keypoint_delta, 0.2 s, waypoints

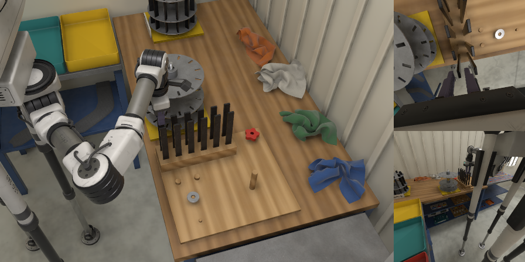R -117 944 845, 0 100 1, 29 1 -96, 24. Base. Camera 1987, 0 77 64, 100 0 0

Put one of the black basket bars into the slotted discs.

R500513500500500500500500500 B500500500
